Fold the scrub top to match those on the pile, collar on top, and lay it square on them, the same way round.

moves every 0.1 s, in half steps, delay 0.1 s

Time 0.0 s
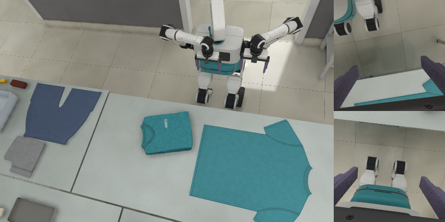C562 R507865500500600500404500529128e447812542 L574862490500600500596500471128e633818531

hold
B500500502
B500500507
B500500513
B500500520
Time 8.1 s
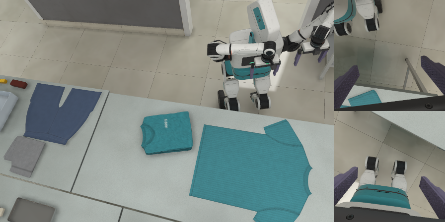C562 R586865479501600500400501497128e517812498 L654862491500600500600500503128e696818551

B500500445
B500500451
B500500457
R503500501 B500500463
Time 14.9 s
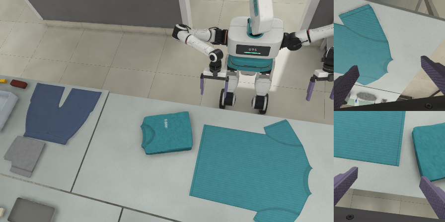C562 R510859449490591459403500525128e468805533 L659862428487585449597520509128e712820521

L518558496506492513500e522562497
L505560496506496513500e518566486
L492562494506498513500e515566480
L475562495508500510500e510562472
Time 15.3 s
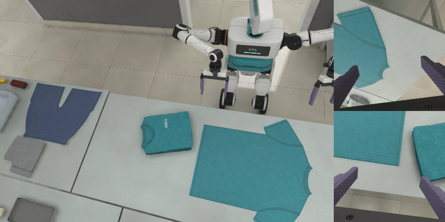C562 R510859449490591459403500525128e468805533 L663874427481585451594531516128e717833521

L462562494507504508500e502556461
L451558493506508506500e501554460
L443552493506512504500e495546453
L437546495505514503500
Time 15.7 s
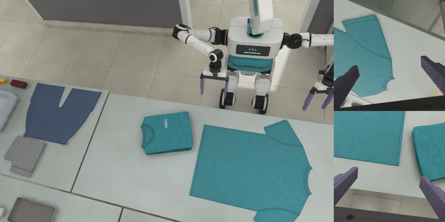C562 R510859449489591459403500525128e468805533 L655888426473586456592537515128e718846514

L436544498504514499500e485534448
Re501498502 L434538498503516495500e482522445
L436532498500516494500e481510443
L432528497499520490500e476502439
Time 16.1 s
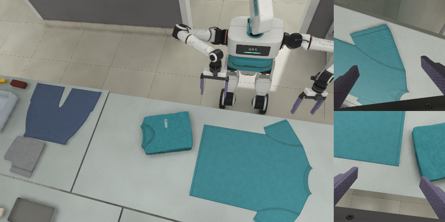C562 R510859449489591459403500525128e468805533 L642897425469587462593536507128e715853503

Re500498500 L441524500498518488500e474494446
Re500502500 L454522502498516486500e477488455
R500500500e502502499 L460516500495516485500e475484458
Re500502500 L466514499495514485500e475480462
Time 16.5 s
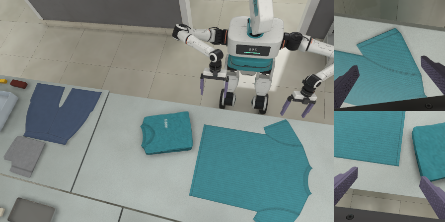C562 R510859449489591459403500525128e468805533 L629903425472590465596527493128e709853490

L474512498495512485500e476478466
L480508498493510485500e478478471
L487506498493510485500e480472477
L492504496496508487500e481472481
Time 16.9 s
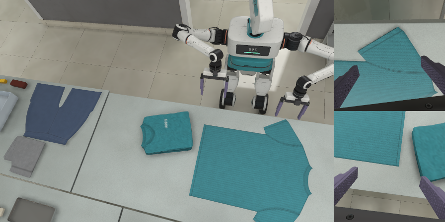C562 R510859449489591459403500525128e468805533 L623906424480591463597515483128e703848482

L496502495494506489500
L498502494494506489500e487484487
L499502496497506491500
L501500496497504492500e489484491
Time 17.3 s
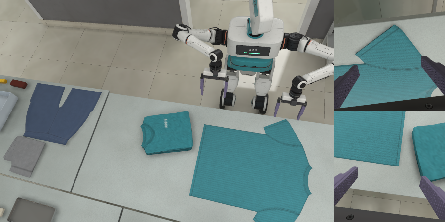C562 R510859449489591459403500525128e468805533 L621906423487591460597504476128e699842478

L501502497498502494500
L501500497497500497500
L500500500
hold
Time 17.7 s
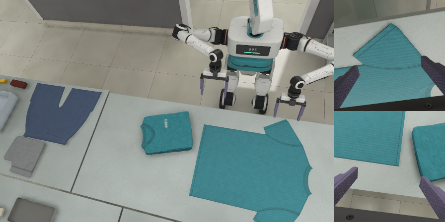C562 R510859449489591459403500525128e468805533 L621907423489591459597500475128e698841477

hold
R496516487500500500460 L501506502500500500460
R491532472500500500460 L501510502500500500460
R485544461500500500460 L500514500500500500460
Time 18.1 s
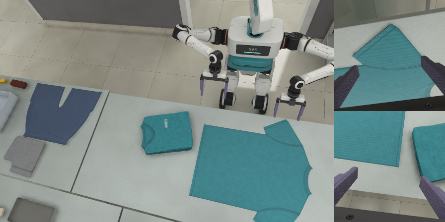C562 R509862446489591459403500525116e468806531 L622908423490590459597500475128e698841477

R484552457500500500460 L500518500
R486560456500500500460 L498520501501500502460
R484564457498500501476 L500520500501500502462e498498501
R484570457e501524472 L502520499e497498499
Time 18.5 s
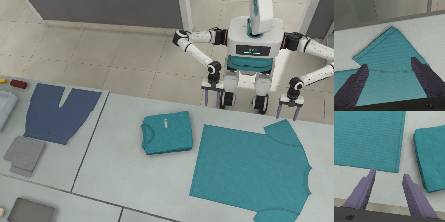C562 R506873437489591460403500525052e468810525 L621911423489591459597500475088e698842477

R484576459e503524470 L498520501
R486580465e499528471 L500524500
R488582470e499532471 L500524500
R491582480e500530475 L498524501
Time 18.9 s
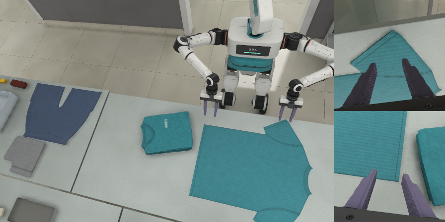C562 R503891429489591459403499525052e468816518 L621916423489591459597500475052e698843477

R494584487e499530477 L500524500
R495580491e495538478 L500520500
R496576493e490548482 L500520500
R496572495499500498500e491548484 L500520500
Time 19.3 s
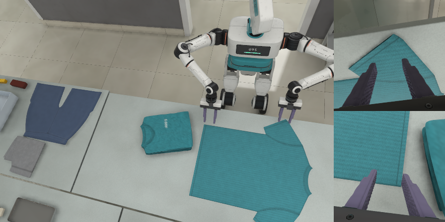C562 R501909426489591459403499525052e468823513 L621921423489591459597500475052e698844476

R497566497 L500516500
R497556499 L500514500
R500546500 L500512500
R500526500 L500506500
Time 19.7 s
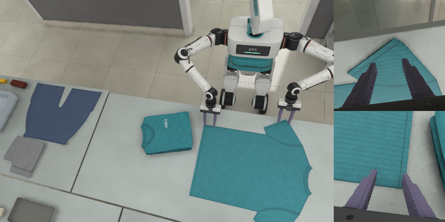C562 R501923425490591459403500525052e467832509 L621925423489591459597500475052e697846475

R500508500
hold
hold
R500506500 L502506499
R500512500e497514499 L502512499
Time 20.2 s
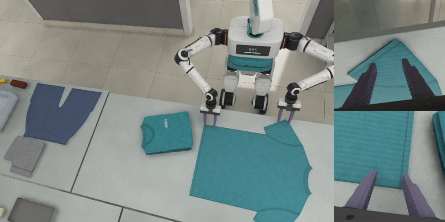C562 R501925425490591459403500525052e467834508 L621925423489591459597500475052e697846475

R500518500e497522497 L500518500
R499520498e497522497 L500520500
R498520501e499518496 L500520500
R500520500 L500520500
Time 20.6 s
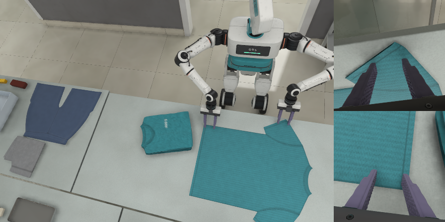C562 R501929425490591459403500525052e467837508 L621929423489591459597500475052e697848475

R500518500 L499518498
R500514500 L499514498
R500508500 L500508500
hold
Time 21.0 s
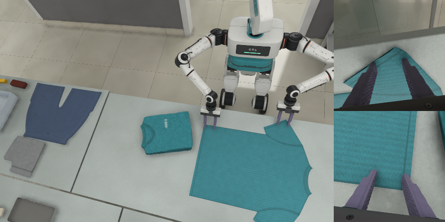C562 R501932425490591459403500525052e467839507 L621932423489590459597500475052e696849474

hold
R500508500502500499494 L501508502502500499493
R502506499
R504506499500500500490 L500506500502500499490
R506506498500500500490 L500506500502500499492
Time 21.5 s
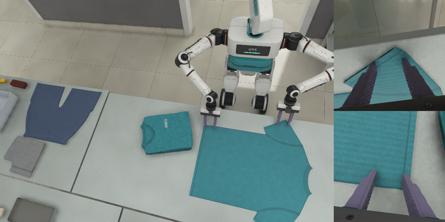C562 R501932425489591459403500525051e467839507 L621932423489590459597501475047e696849474

R506506500502500499490 L501506502502500499490
R506506500
R506506500500500500495 L503506501502500499494
R506506500
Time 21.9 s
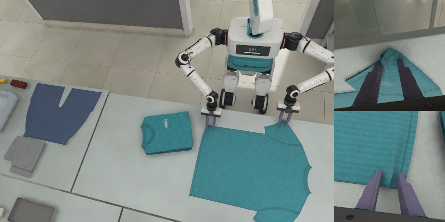C562 R502932425489591459403500525027e468839506 L621932423489591459597501475027e696849474

R506506500502500499493 L502506499499500498494
R508506499
R506506500500500500494 L501506502502500499494
R506506500
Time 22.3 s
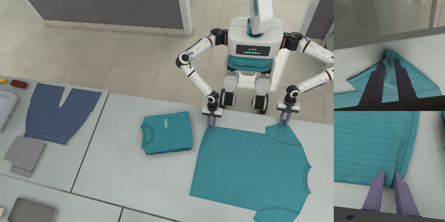C562 R503932424489591459403500525020e468839506 L621932423489590458597500475021e696849474

R506506500502500499493 L503506501502500499492
R510506499502500499493 L503506501502500499492
R510506499502500499495
R509506501 L503506501500500500495
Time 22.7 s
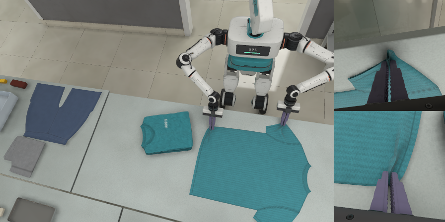C562 R504932424489590459403500525006e469840505 L621932423489591459597501475005e696849474

hold
hold
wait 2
R501500504 L503498503
R502492506 L503490508503500497500
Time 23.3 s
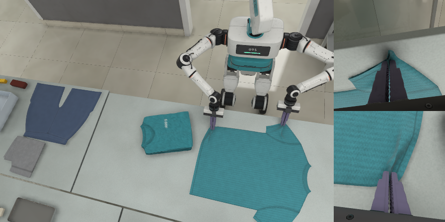C562 R505932424489590459403500525004e469840504 L621932423488590458597501475004e697849475

R501484508 L503480509
R501480510 L503476509502500499500
R504480513 L504476513
R503482516 L505474515502500499500
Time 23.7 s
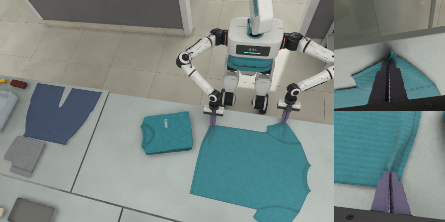C562 R506929426490591459403500525004e468838506 L622929425489591460597500475004e698848476

R504486520 L504474520506500498500
R506488525504500499500 L506476523508500497500
R508488531 L507476527508500497500
R509490539504500501500 L508478531508500497500
